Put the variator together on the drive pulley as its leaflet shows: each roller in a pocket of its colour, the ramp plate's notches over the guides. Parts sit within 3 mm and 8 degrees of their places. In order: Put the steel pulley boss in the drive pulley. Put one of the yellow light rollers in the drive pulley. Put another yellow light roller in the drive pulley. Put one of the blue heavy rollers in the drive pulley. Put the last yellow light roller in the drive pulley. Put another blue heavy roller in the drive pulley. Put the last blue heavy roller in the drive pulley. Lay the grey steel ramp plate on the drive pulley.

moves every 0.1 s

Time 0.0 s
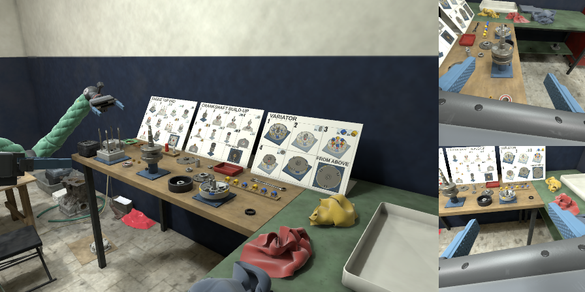C518 R407561410569523568572480434110e322660343 L369568606568530434428513432110e241638625

R499499500 L499499500
R499498499 L499498500
R499495499e501496500 L499495499e503496499
R499491499e501492501 L499490499e503492499
R499486499e501488501 L499486500e502488499
R499483499e501484501 L499484500e502485499
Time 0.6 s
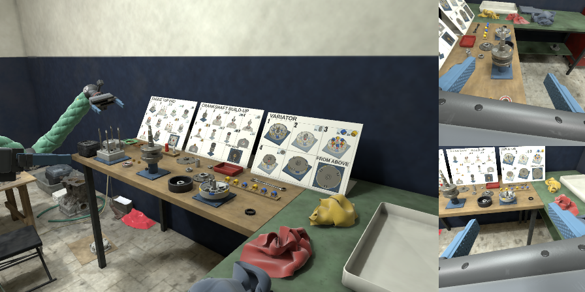C518 R407558410569523568572480433110e322657342 L369565606568530434428513432110e241634625

R499480500e500481501 L499480499e502481499
R499477500e501478500 L499477499e503479500
R499474499e504476499 L499474500e504477501
R499472499e506475498 L499472500e505476501
R499474500e505476499 L499474500e504477501
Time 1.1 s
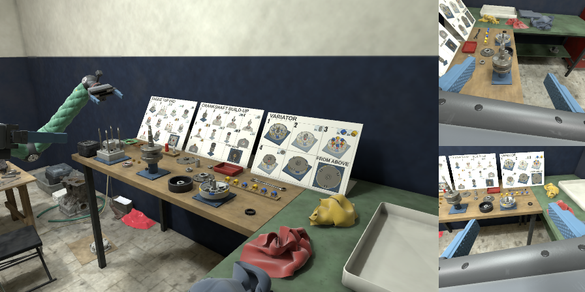C518 R407546410569523568572480433110e324645342 L369554606568530434428513432110e242622625

R499477500e502479501 L499477499e503479500
R499479499e501480501 L498478499e502480499
R498478499e501480501 L498478500e503480499
R498479499e500480501 L499479500e503480499
R499478500e501479501 L499478500e503480499
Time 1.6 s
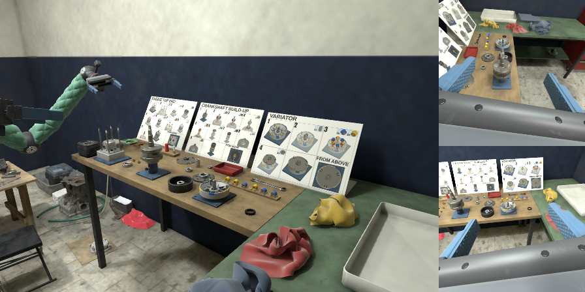C518 R407534410569523568572480433110e324633342 L369541606568530434428513432110e242611626

R499477500e502478501 L499477499e503478500
R499478499e501479501 L499478499e503479500
R499479499e500480501 L499479500e503480499
R499477499e502478500 L499477500e503479499
R499477500e502479501 L499477499e503479499
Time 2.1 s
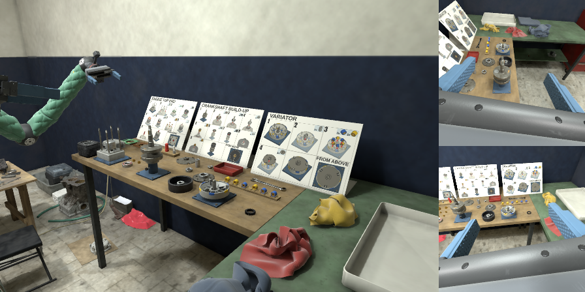C518 R407523410569523568572480433110e324622342 L369531606568530434428513432110e242600626

R499476500e502478501 L499476499e503478500
R498478499e500479501 L498478500e503479499
R498478499e501479500 L498478500e503479499
R499478500e502479501 L499478499e503479499
R499477500e502479501 L499477499e503479500
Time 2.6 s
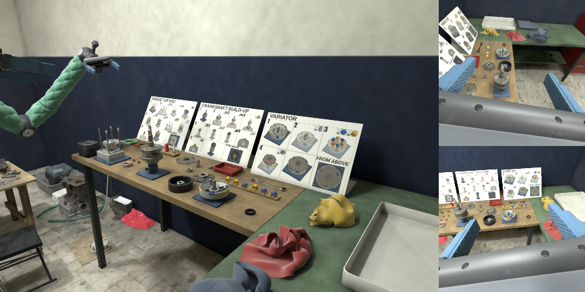C518 R407511410569523568572480433110e324610342 L369518606568530434428513432110e241588626

R499478499e501479501 L499478500e503479499
R499479499e500479501 L499478500e503480499
R499478499e501479501 L499478500e503479499
R498476499e503478500 L498476499e504478500
R498476499e503478500 L498477499e504479500
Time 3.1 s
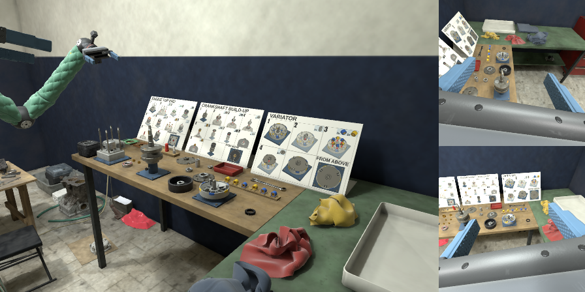C518 R407499410569523568572480433110e324599342 L369506606568530434428513432110e241577626

R499478500e502479501 L499478500e503480499
R499480500e501480501 L499479500e503480499
R499479499e501480501 L499478499e503479499
R498478499e501479501 L499478499e503479499
R498477499e502478501 L498478500e504479499
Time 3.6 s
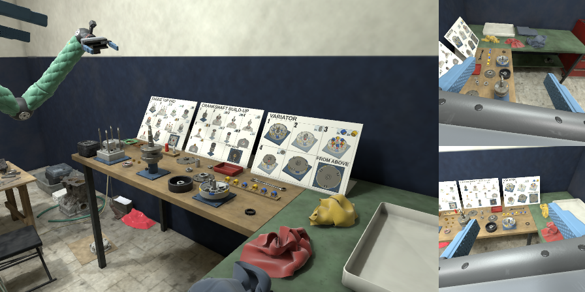C518 R407488410569523568572480433110e323588342 L369495606568530434428513432110e241566626

R499477499e502478501 L498478500e503479499
R499480499e499480502 L499480499e503480498
R499485500e496484503 L499484499e502483497
R498488500e498488503 L499487500e502487498
R498492499e501492501 L498492500e503492499
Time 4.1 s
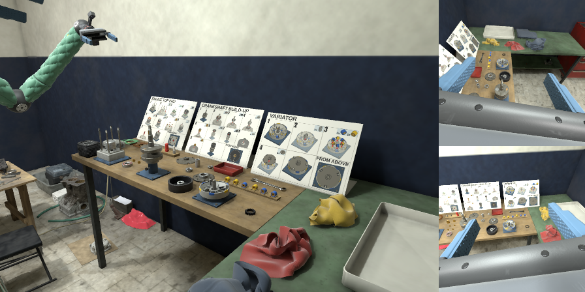C518 R407479410569523568572480433110e322578343 L369486606569530434428513432110e241556625

R499496499 L499496499
L499497499
hold
hold
hold
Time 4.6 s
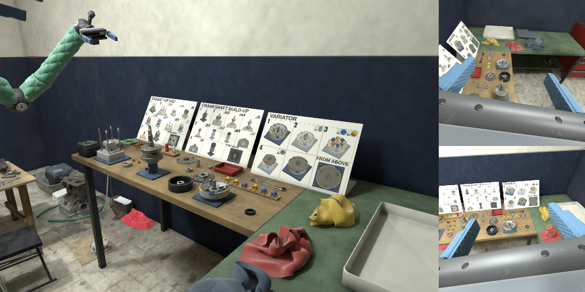C518 R407478410569523568572480433110e322578342 L369486606568530434428513432110e241555625

B501499501
B504497503
B509494507
R501499499 B514491512
B519487516
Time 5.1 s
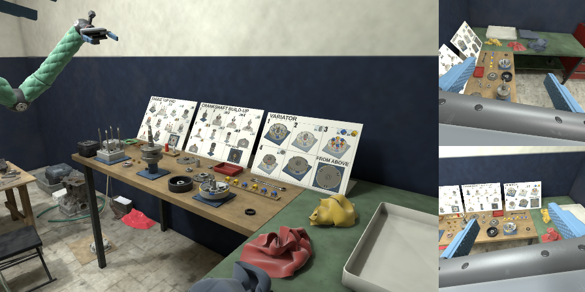C518 R414478414568523570574480435110e329577344 L370486609570530435430513430110e242555624

B523484519
B528481523
L498497498 B532479527
B535477529
B538475531
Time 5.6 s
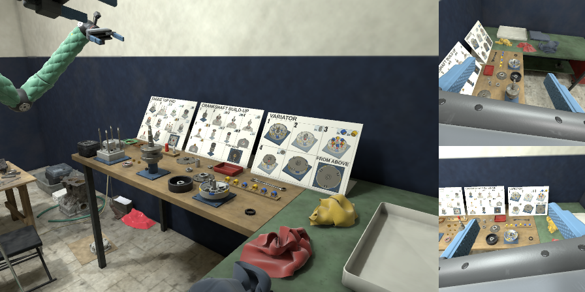C518 R434478427562523575579480442110e357577350 L374486618575530442436513424110e245555622

B540473534
B541473535
B542472535
B543472535
B543472535
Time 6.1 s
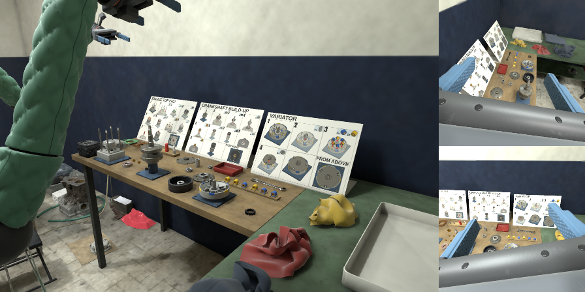C518 R466478452550523583586480454110e396577364 L379486633583530453447513416110e250555619

B540474533
B538475532
B536476530
B533478527
B530480525
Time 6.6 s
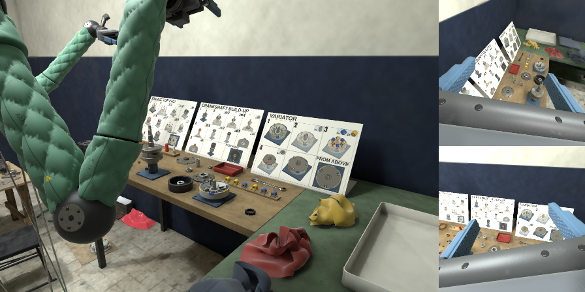C518 R488478476541523588591480464110e430577381 L382485645588530462457513411110e255555617

B525483521
B521486517
B517489514
B511492509
B506496505
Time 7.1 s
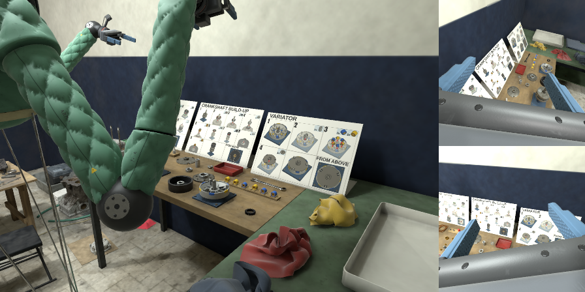C518 R498478488536524590593480468110e446577391 L383486651589530467462513408110e258555616

hold
hold
hold
hold
hold
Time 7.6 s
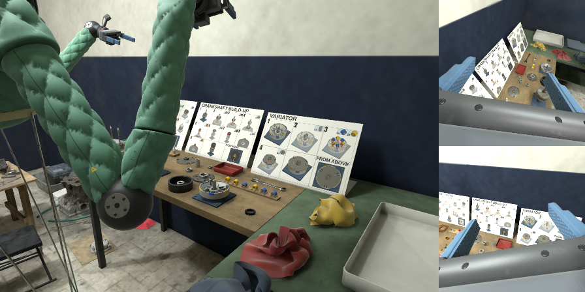C518 R497478488536523590593480468110e447577391 L382485652590530467462513408110e258555617

hold
hold
hold
hold
R496511508498501501497
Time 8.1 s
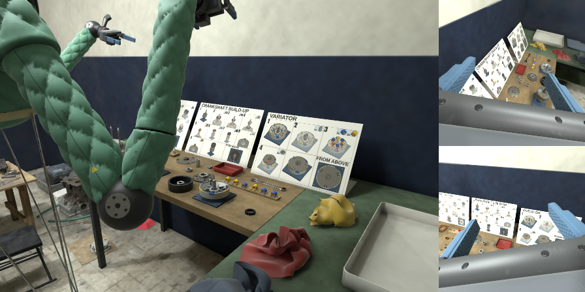C518 R497479488536524590593480468110e447577391 L383485651590530467462513408110e258555617

R494524518495502503493
R491534525494502505500
R490538528493503505496
R489542531492503505500
R489541530492503506497e494507511
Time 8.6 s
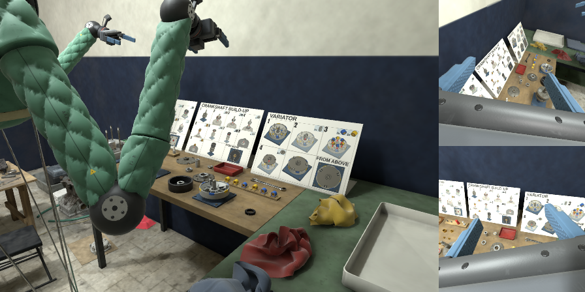C518 R493499504538538585593484466096e442581392 L383486652590530467462513408110e258555617

R489541529492503506500e495508514
R489541529492503506496e496508515
R490540529492503505500e497507515
R490541530492503506496e497508518
R489542530492502506500e496508520
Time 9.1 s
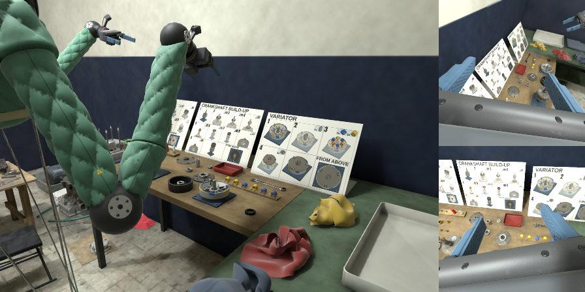C518 R488522521537554576592489462088e439585399 L382486652590530467462513408110e258555617

R490541528492502506496e495509521
R490540528493503505500
R489541529492503505496
R489540528492503506500
R490541529492503506496
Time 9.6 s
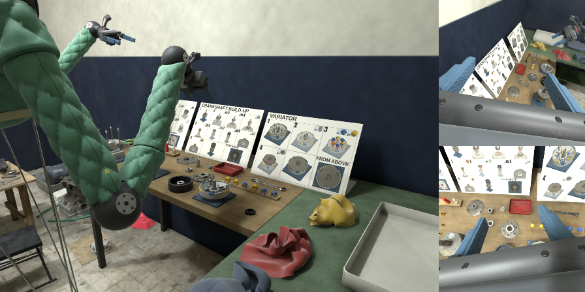C518 R482545537534568565591493459076e435590410 L382486652590530467462513408110e258555617

R490540529493503506500e492509530
R489541529493503506496e491509531
R489540528492503505500e496506528
R490539528492503505496e515494516
R490539528493503506500e531484509
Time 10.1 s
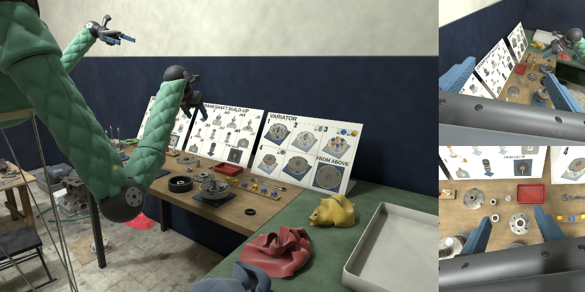C518 R477567554530580552589496454068e434592421 L382486652590530467462513408110e258555617

R491540528493503506496e534482511
R490540527493502506500e531483516
R489540528492502506496e529483521
R489540529492503506500e528483526
R490540529493503506496e518488531
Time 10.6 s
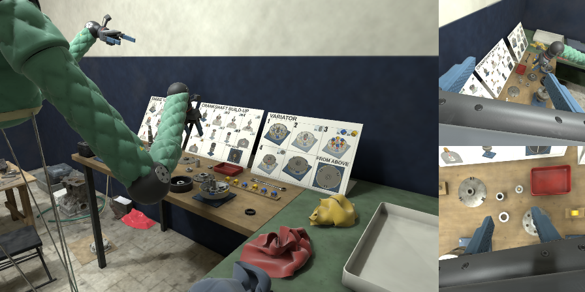C518 R471590571524589538586498450056e450583429 L382486652590530467462513408110e258555617

R490540528493503506500e515489532
R491540526494502505500e506494533
R496541523495502504500e499499530
R499540519497501503500e505495524
R502531513e508493516
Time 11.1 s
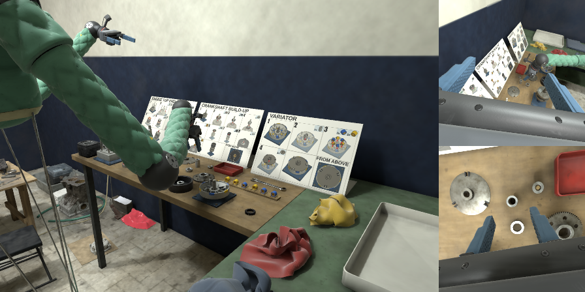C518 R469613584518594528585499447056e454580442 L382486652590530467462513408110e258555617

R504523507500500501503
R502511502
R501502499
R500498499500500499496
hold
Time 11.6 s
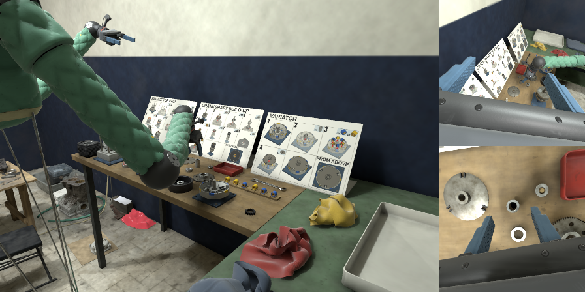C518 R470617586518594528585499447059e455579444 L382486652590530467462513408110e258555617

hold
hold
R500499498
hold
hold
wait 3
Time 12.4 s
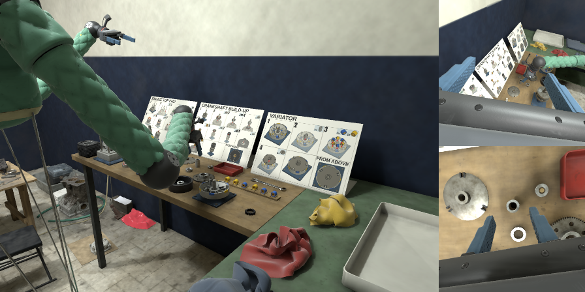C518 R470617585518594528585499447054e455579444 L382486652590530467462513408110e258555617

R501497498
hold
hold
hold
R502507501501500501500
R504515503
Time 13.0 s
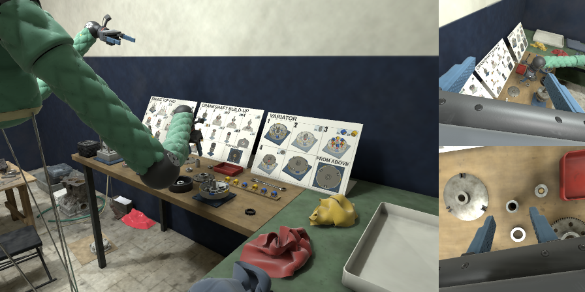C518 R470618586518594528585500447054e455579444 L382486652590530467462513408110e258555617

R504516503
R503513503
R502512503
R502510502
R501505501
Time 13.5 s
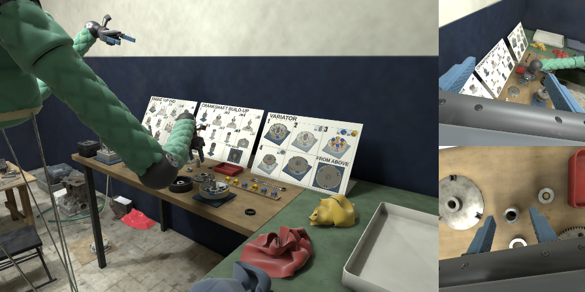C518 R472626588517594528585500447054e453580445 L382486652590530467462513408110e258555617

hold
R500499499
R500499499500500500460
hold
hold
hold
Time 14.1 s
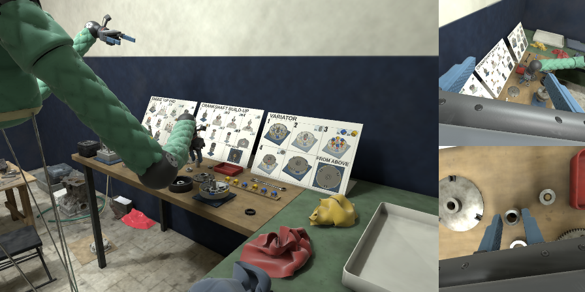C518 R472627588517594528585500447024e453580446 L382486652590530467462513408110e258555617

hold
hold
R500496498
R500487498
R500475499
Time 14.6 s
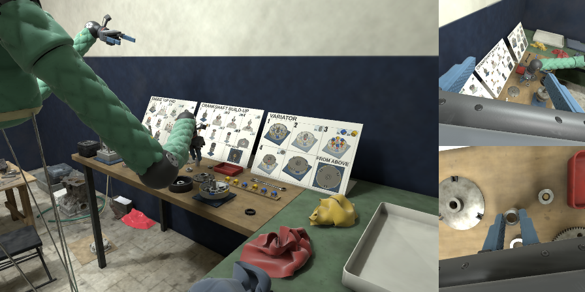C518 R472624588518594529585500447023e454580445 L382486652590530467462513408110e258555617

R500462499
R501456497
R503455489
R506461478e510493490
R509477464500499500500
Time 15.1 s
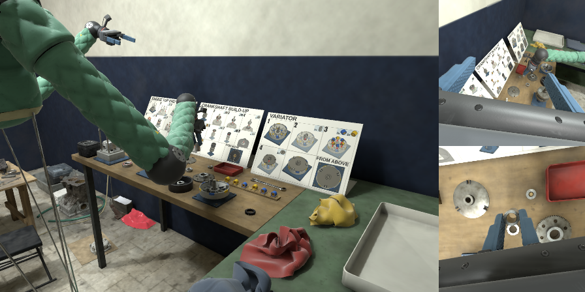C518 R474603582517594529585501447023e460576443 L382486652590530467462513408110e258555617

R512491455
R514498451500499500500
R514499450500499501500
R513499451500499501500
R514499451500499500500
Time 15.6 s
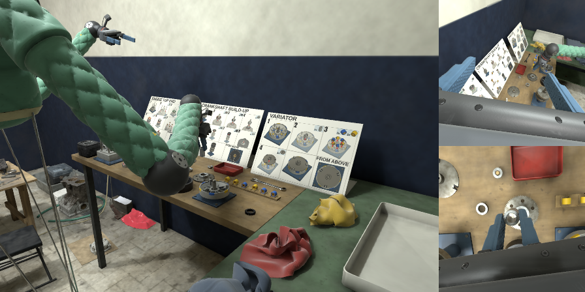C518 R481602556517594529586501449023e464571417 L382486652590530467462513408110e258555617

R514499451500498500500e504487456
R514499450
R513499449500499500500
R514499450
R514499450500499500500
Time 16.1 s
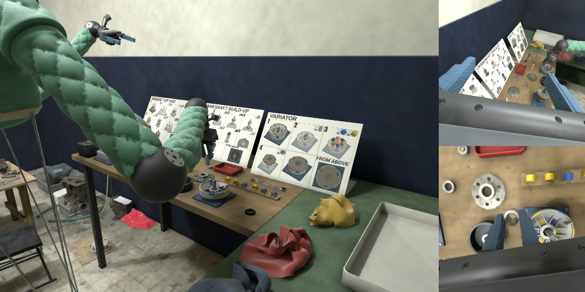C518 R488602529516594530587501451023e466560390 L382485652590530467462513408110e258555617

R513499451
R513499452499499500500
R512500456499499500500
R508504469500499500500
R503508484
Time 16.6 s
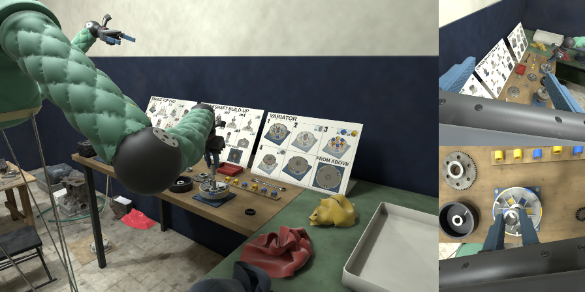C518 R493604508515594530588501452023e467545368 L382485651590530467462513408110e258555617

R501507494
hold
hold
hold
hold
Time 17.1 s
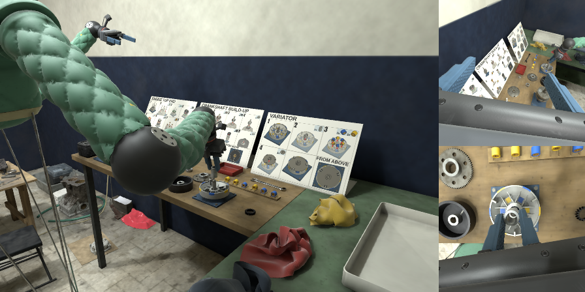C518 R494605508516594530588501452023e466544366 L383486652590530467462513408110e258555617

hold
R498498499
R498498500
hold
hold
hold
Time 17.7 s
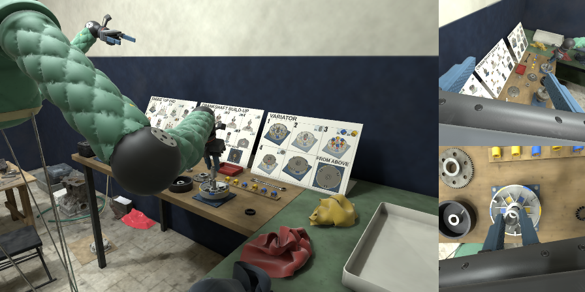C518 R494605508516594530588501452023e466544366 L383486652590530467462513408110e258555617

R499502499
R499506498
R500510498
R500513499
R499514499
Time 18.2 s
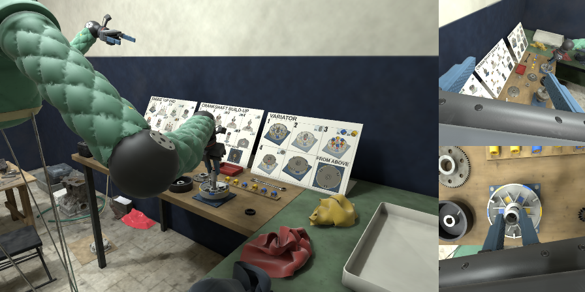C518 R494610508515594530588501452023e465546367 L383486651590530467462513408110e258555617

R498514499
R498514500
R499513499
R499513499
R499513499
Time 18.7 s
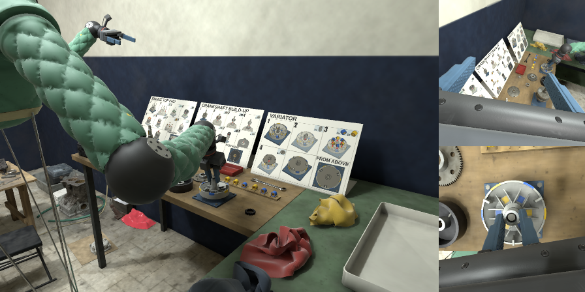C518 R494618508516594530588501452023e463549368 L383486651590530467462513408110e258555617

R499513499
R499511499
R499508499
R499505500
hold
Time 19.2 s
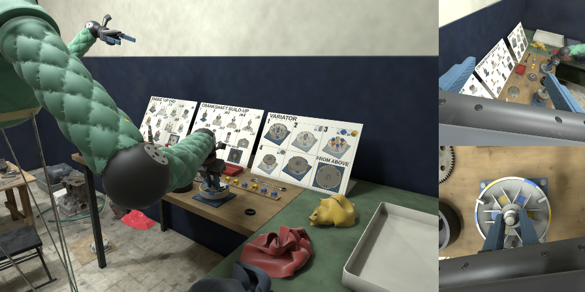C518 R494624508516594530588501452023e461552368 L383486652590530467462513408110e258555617

R499499499
hold
hold
R499499499500500500515
R499499499500500500511
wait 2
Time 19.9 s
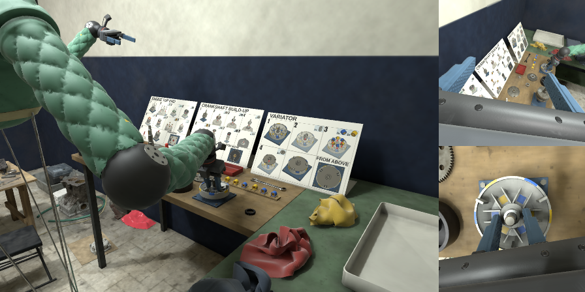C518 R494625507516594530588501452034e461552368 L383486651590530467462513408110e258555617

R499492500500499500500
R499482500499497500500
R500476500496494499500
R500475501493489499500
R500479505492485499500
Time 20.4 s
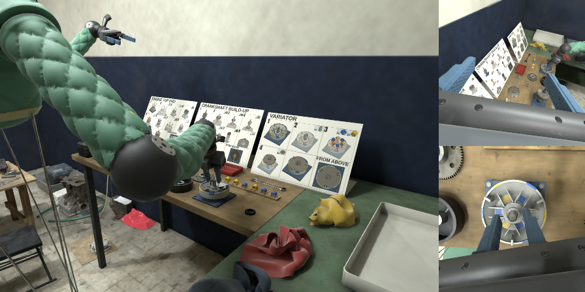C518 R494616508514596526592497461034e466548370 L383486651590530467462513408110e258555617

R502488509492484498500
R502495513491484498500
R502499514491484498500
R503499515492484498500
R503499514492484498500
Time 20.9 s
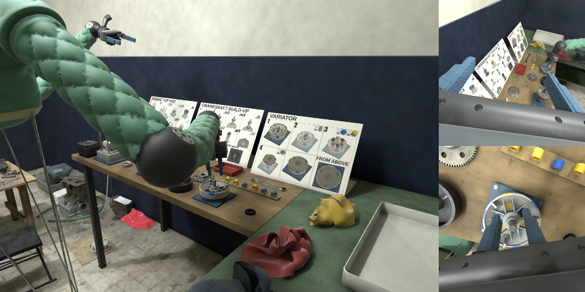C518 R495614515511598514599490491034e473548382 L383486652590530467462513408110e258555617

R503499514491484498503
R504499514491485498500
R503499515492485498500
R503500514492484498495
R503499514491484498500
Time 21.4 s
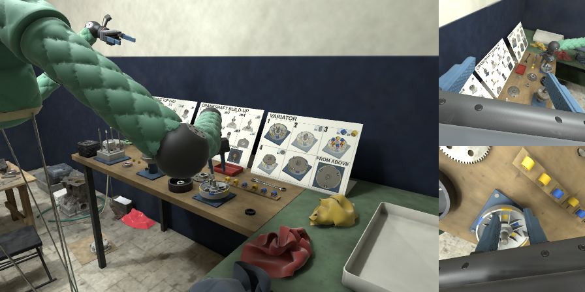C518 R498614523512599502597488522037e478549396 L383486652590530467462513408110e258555617

R504499515491484498500
R504499515491484498500
R504500515491484498500
R504501515492485498500
R505502515492485498500
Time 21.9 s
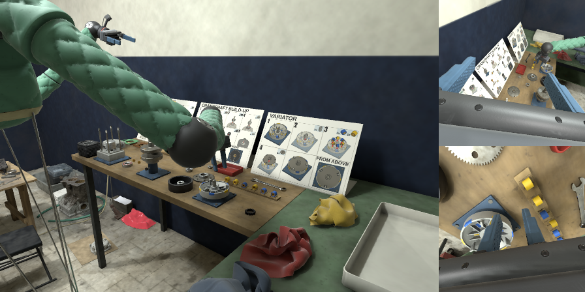C518 R500615531517598489585491552032e482549411 L383486652590530467462513408110e258555617

R505504516492484498500
R505505517492484498500
R505506516492485498500e500504533
R505506515492485498500
R503505512494489499500
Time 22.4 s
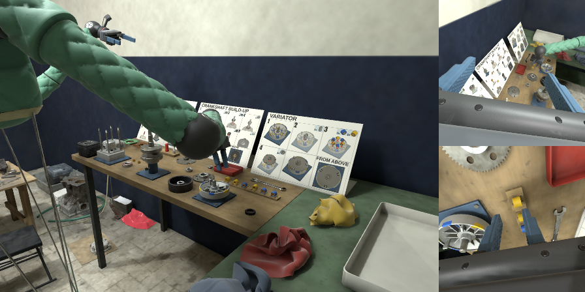C518 R503619541525595480566499575032e484549426 L382486652590530467462513408110e257555616

hold
R500499500500499500500
hold
hold
hold
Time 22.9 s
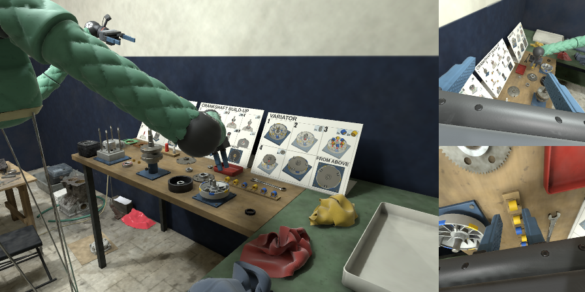C518 R504620542526594479562500578032e484549428 L382486652590530467462513408110e257555616

hold
R500500499
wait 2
R500499499
hold
R500500499
R502507498500503500500
